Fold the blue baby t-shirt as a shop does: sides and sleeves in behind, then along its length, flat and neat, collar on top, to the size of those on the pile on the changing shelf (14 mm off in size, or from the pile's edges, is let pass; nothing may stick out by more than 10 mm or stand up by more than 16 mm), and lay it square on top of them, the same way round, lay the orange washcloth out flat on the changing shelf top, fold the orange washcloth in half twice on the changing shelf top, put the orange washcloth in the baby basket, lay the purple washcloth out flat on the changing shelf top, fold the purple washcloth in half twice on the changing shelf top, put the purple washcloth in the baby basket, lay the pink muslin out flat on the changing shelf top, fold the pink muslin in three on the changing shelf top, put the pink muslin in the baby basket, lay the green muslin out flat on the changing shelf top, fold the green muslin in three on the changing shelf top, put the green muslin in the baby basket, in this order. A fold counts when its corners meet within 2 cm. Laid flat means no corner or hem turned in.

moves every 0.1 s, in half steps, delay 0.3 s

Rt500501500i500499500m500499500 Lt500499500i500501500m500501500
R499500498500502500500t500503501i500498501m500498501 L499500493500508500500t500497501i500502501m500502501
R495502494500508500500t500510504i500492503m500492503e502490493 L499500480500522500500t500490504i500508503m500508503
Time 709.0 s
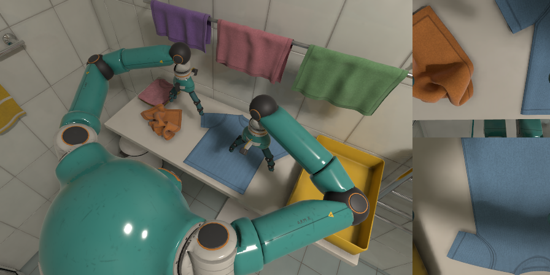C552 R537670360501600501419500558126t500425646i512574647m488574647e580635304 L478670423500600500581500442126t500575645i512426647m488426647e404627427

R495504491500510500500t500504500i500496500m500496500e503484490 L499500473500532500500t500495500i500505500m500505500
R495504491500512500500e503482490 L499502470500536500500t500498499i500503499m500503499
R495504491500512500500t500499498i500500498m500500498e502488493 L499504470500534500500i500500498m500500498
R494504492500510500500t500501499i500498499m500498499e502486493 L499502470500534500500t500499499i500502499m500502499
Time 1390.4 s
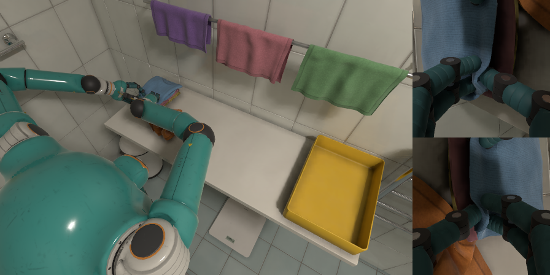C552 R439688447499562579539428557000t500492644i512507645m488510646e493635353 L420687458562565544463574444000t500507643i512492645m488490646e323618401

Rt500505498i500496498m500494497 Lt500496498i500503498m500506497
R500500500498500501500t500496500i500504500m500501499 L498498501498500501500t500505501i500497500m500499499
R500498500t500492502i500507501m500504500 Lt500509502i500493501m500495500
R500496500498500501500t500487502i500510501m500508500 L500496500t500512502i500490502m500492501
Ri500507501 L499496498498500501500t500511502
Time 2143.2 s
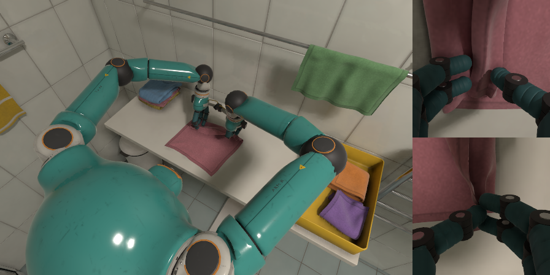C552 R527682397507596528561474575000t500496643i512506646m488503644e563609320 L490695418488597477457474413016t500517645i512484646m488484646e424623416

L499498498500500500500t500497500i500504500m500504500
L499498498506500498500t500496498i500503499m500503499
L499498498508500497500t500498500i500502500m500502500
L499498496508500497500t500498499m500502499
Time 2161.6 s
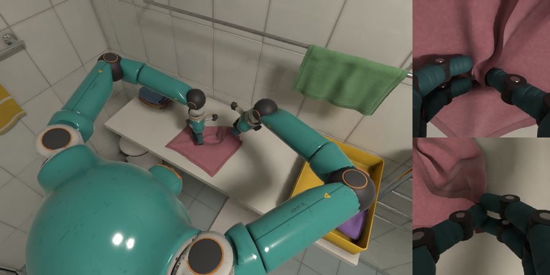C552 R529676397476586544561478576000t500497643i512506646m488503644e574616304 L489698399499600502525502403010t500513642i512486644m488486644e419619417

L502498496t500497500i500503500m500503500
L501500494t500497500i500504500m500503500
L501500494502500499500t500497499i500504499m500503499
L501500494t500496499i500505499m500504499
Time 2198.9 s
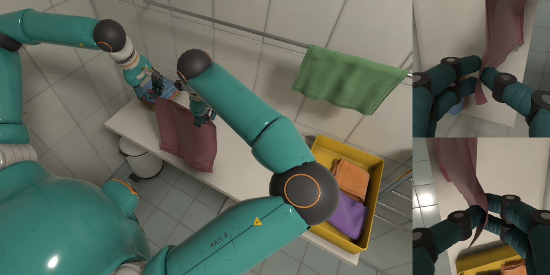C552 R502627367510595530551469580000t500495642i512506645m488507645e535580287 L458627393522595522449531419000t500507644i512492646m488492645e370575391

R515514522498500501500e497504512 L513514520e514502504
R515516522 L515516522
R512516521498500501500 L513518523498500501500
R513518523498500501500 L513518523
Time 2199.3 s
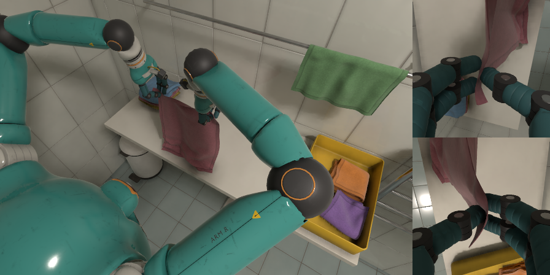C552 R504630371510595529551470581000t500495642i512506645m488507645e535583290 L460630398521596521449529419000t500507644i512492646m488492645e373577393

R513520523 L512520521498500501500
R515520522498500501500 L512520521
R513520520 L512520521498500501500
R513518520498500501500 L513518520
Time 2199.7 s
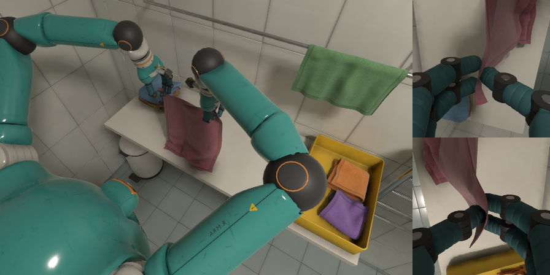C552 R508635377509596527551472581000t500495642i512506645m488507645e535585294 L464634403520596519449527419000t500507644i512492646m488492645e377579394

R512518518498500501500 L513518520497500500500
R512518518498500501500 L511518520498500501500
R511518520498500501500 L509518518498500501500
R509518518498500501500 L509518518498500501500
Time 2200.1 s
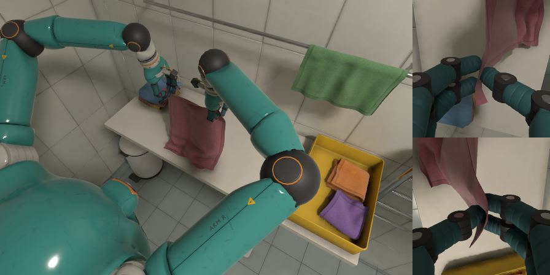C552 R511639381508596525552474582000t500495642i512506645m488507645e534588298 L467639407520596518449526418000t500507644i512492646m488492645e380581396

R511518517498500501500 L509518518497500502500
R511518517498500501500 L511518517
R511518517497500502500 L511518517498500501500
R511516517 L511518517498500501500
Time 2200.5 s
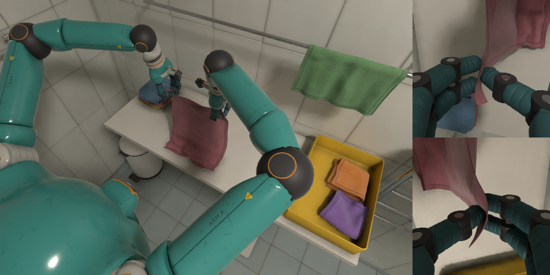C552 R513643385507597524552476582000t500495642i512506645m488507645e533591301 L469642411518597516448523418000t500507644i512492646m488492645e383584397

R510516515498500501500 L508516517498500501500
R508516514498500501500 L507516515498500501500
R506510508 L505510509
R502504503
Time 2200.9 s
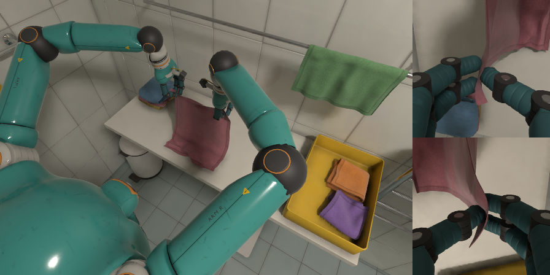C552 R515646388505597522552478583000t500495642i512506645m488507645e533593304 L471646414517597515448522417000t500507644i512492646m488492645e386586398

hold
hold
hold
hold
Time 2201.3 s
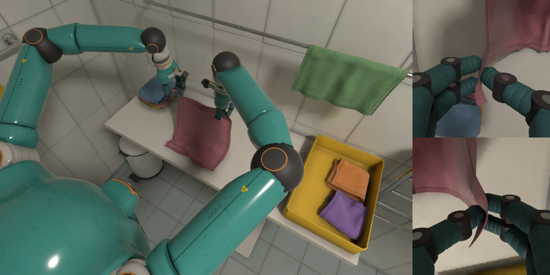C552 R516648389505598522552479583000t500495642i512506645m488507645e532595305 L472647416517598514448521417000t500507644i512492646m488492645e387588398

hold
hold
hold
hold
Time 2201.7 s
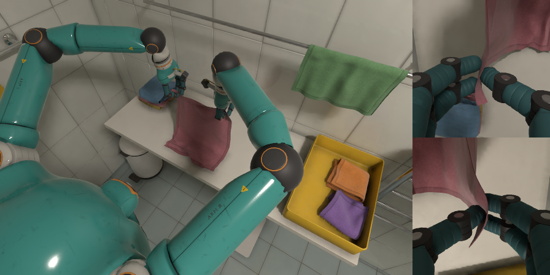C552 R516648389505598522552479583000t500495642i512506645m488507645e532595305 L472648416517598514448521417000t500507644i512492646m488492645e387588398

R494486489 L495486491e492486493
R488474479502500499500 L489474480502500499500
R484466474503500498500 L484466474503500498500
R484472474503500498500 L483474472503500498500
R485472478503500498500 L484472477
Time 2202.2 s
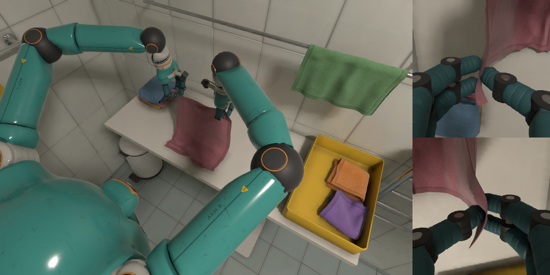C552 R515646388505597522552479583000t500495642i512506645m488507645e532593303 L471646415517597515448521417000t500507644i512492646m488492645e386585397

R487472477 L487472477502500499500
R486472476502500499500 L486472476502500499500
R486472476502500499500 L486472476503500498500
R486474476502500499500 L486474476
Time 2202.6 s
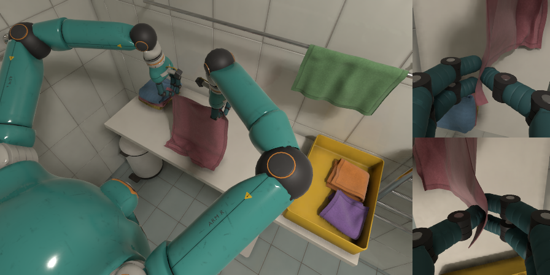C552 R512640384507597524552476582000t500495642i512506645m488507645e533590300 L468640410519597517449524418000t500507644i512492646m488492645e382583396

R486476476e501480482 L487474477
R487476477e499478480 L485476478e488482492
R487474477500498500500e499482483 L485476478500500500500
R487472477502500499500 L487472477
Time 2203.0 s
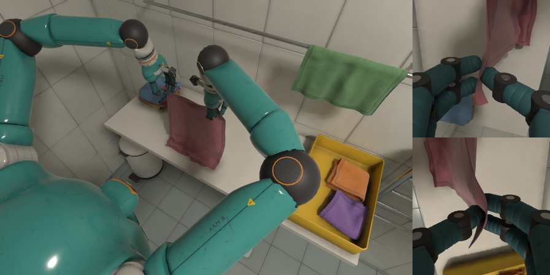C552 R508634378508596526552474582000t500495642i512506645m488507645e534585295 L465634404520596519449527418000t500507644i512492646m488492645e377579394

R487476477 L486476476
R484480477 L484480477500500500500
R486480476 L485480478
R484482474 L486482476502500499500
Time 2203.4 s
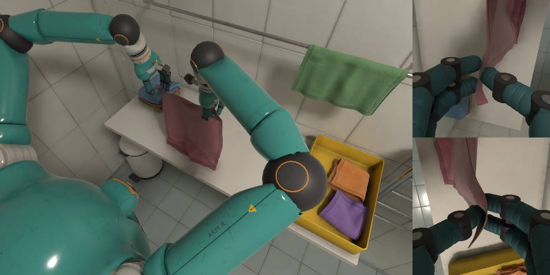C552 R506629374508596527551473581000t500495642i512506645m488507645e534582292 L462629400520596519449527418000t500507644i512492646m488492645e375576393

R484484474 L485484471
R482488471 L482486471
R482488468 L481488469497500502500
R481490467497498502500 L479490468
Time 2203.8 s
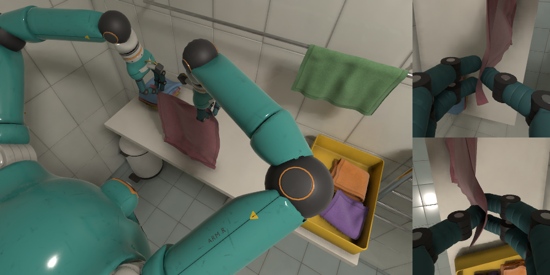C552 R503625368509596527552473581000t500495642i512506645m488507645e534580289 L459625395521596519449528418000t500507644i512492646m488492645e372574391

R480492465 L480492465497500502500
R479492468496500501500 L479494468497500502500
R481494469 L481496469e487490490
R482500471497500502500e500490487 L482500471497500502500
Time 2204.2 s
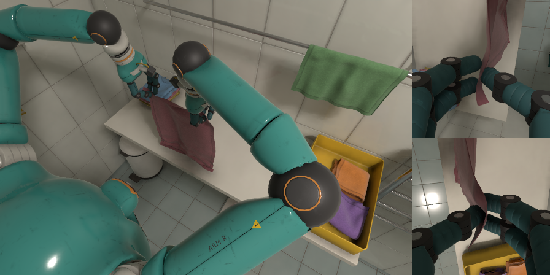C552 R498622361508596526551474582000t500495642i512506645m488507645e535578285 L454622387520596518449526418000t500507644i512492646m488492645e368572390

R485504471497500502500 L483502472497500502500
R484504474497500502500 L484504474496500501500
R487512477 L487512477
R489512483497500502500 L489512483497500502500
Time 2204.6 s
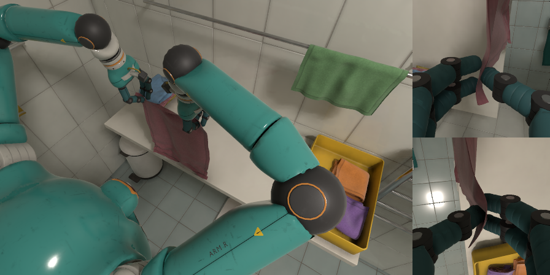C552 R494622355507597524551476582000t500495642i512506645m488507645e535577283 L450621381519597517449524418000t500507644i512492646m488492645e366571388

R492512486497500502500 L492512486497500502500
R495516491497500502500 L495518491497500502500
R499522496497500502500 L498522497497500502500
R500530500 L500528500
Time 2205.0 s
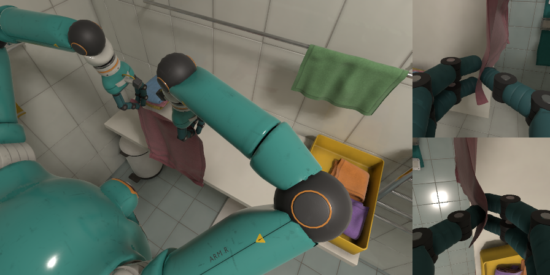C552 R491624350505597522552478583000t500495642i512506645m488507645e535576281 L447623376517597515448522417000t500507644i512492646m488492645e364571388

R500534500496500501500 L500534500496500501500
R499540498 L499540498
R499540498498500501500e504510505 L497540500498500501500
R500526500 L500526500
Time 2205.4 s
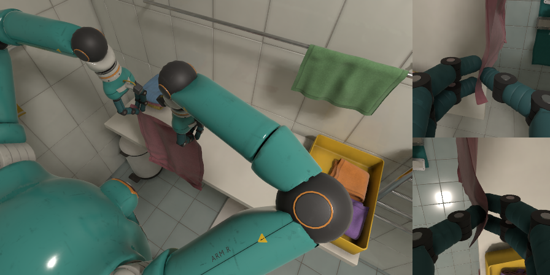C552 R490628349504598521552480583000t500495642i512506645m488507645e536578281 L446628375516598513448520417000t500507644i512492646m488492645e365572389

R500508500
hold
hold
hold
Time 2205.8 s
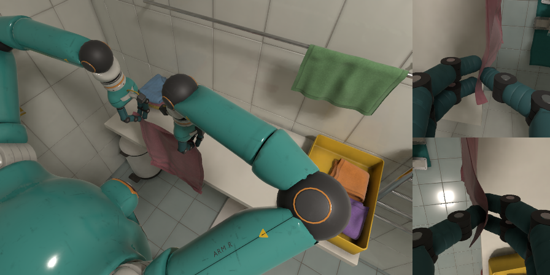C552 R490635349504598519552482583000t500495642i512506645m488507645e537580282 L446635375515598511448518416000t500507644i512492646m488492645e365575391

hold
L500500500
hold
hold
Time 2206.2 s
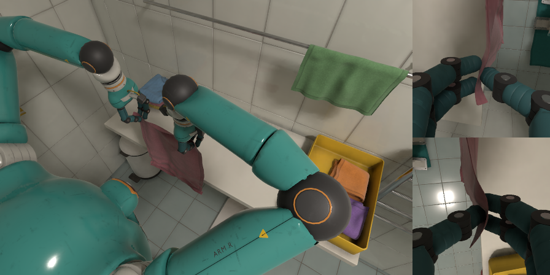C552 R490636349504598519552482583000t500495642i512506645m488507645e537580282 L446635375515598511448518416000t500507644i512492646m488492645e366575391

hold
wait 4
R505506506 L503508508
R507514512 L507514512
R510518515 L510518515
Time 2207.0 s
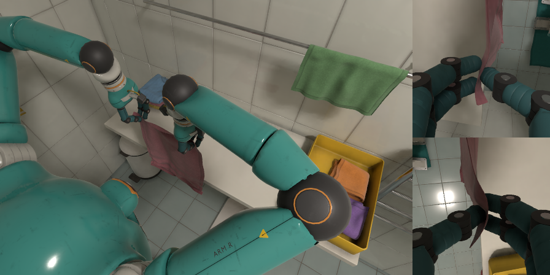C552 R490635349504598519552482583000t500495642i512506645m488507645e537580282 L446635375515598511448518416000t500507644i512492646m488492645e365575391

R511516517 L508516517
R511516517 L509516518
R511514517 L511514517e508500501
R512512518 L511514517
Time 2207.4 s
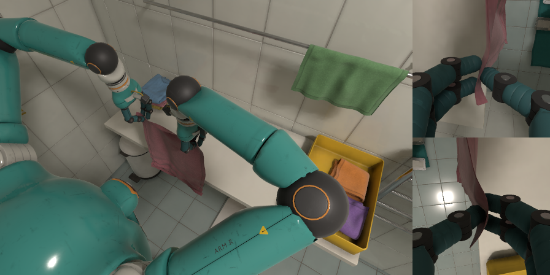C552 R492639352503598519552482583000t500495642i512506645m488507645e538582284 L448638378515598511448518416000t500507644i512492646m488492645e367576392

R512512518 L512510518
R512510518 L512510521
R512510521 L512510521
R513508523 L512508521
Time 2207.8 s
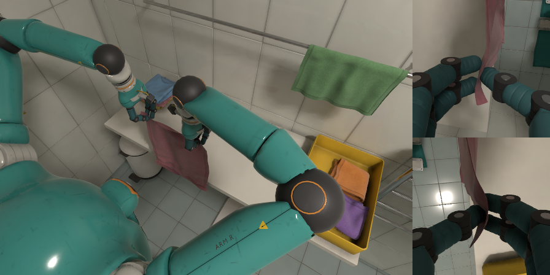C552 R494641355503598519552482583000t500495642i512506645m488507645e538584286 L450641381515598511448518416000t500507644i512492646m488492645e368577393

R515508522 L513506523
R516506523 L514508524
R514506524e496502511 L514508524
R516506526e494500512 L516506526
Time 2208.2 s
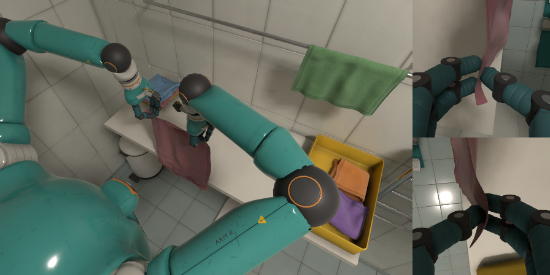C552 R498643360504598518552482583000t500495642i512506645m488507645e538586289 L454643387515598511448518416000t500507644i512492646m488492645e371579394

R514506524 L516506526500500500500
R514506524 L514506524
R514504524 L514504524
R514506524 L514504524
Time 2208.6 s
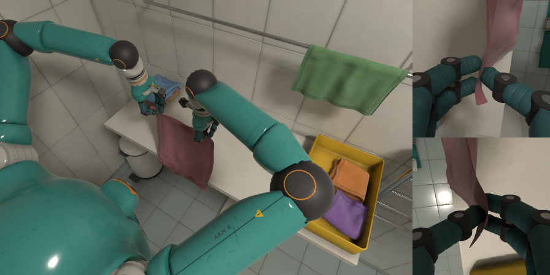C552 R501645366503598518552483584000t500495642i512506645m488507645e537587292 L457645392515598511448517416000t500507644i512492646m488492645e374581396

R516506523 L513506523e513500500
R516506523 L513506523
R514504524 L514504524502500499500
R514506524 L514506524
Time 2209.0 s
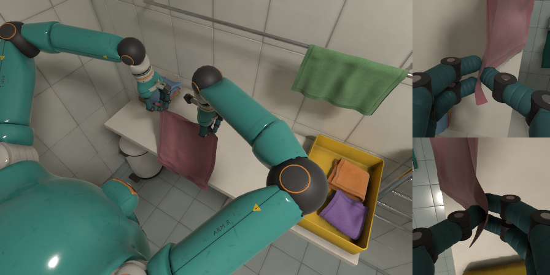C552 R504646371504598518552483584000t500495642i512506645m488507645e537589294 L460646397515598511448517416000t500507644i512492646m488492645e376582396

R514504524502500499500 L514504524
R516504523 L514504524
R516504523 L514504524502500499500
R515504522503500500500 L513504523
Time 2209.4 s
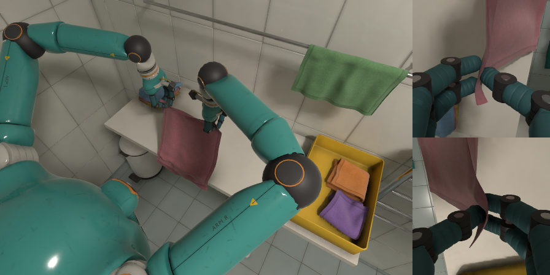C552 R507647375504598518552483584000t500495642i512506645m488507645e536590297 L463647402516598511448518416000t500507644i512492646m488492645e378583397

R513504523 L513502523
R513502523502500499500 L515502522503500500500
R515502522 L515502522
R513502520502500499500 L512504521502500499500
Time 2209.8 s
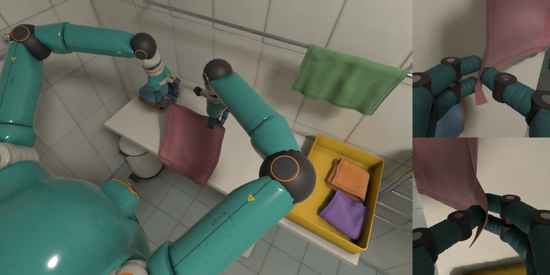C552 R510648381504598520552481583000t500495642i512506645m488507645e535592300 L466647407516598512448518417000t500507644i512492646m488492645e382585398

R512502521 L512504521
R512502521 L512502521502500499500
R513502520502500499500 L511500520
R513502520 L512502518
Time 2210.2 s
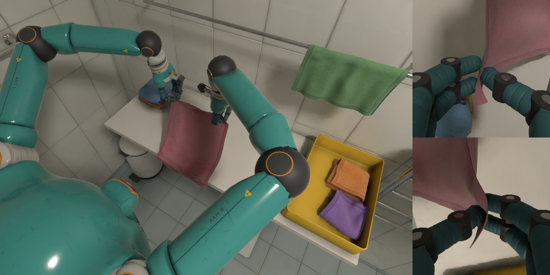C552 R513648385504598520552480583000t500495642i512506645m488507645e533593302 L469648411516598513448519417000t500507644i512492646m488492645e384586398

R512502518 L512502518502500499500
R506502511 L507502512
R502500503
hold
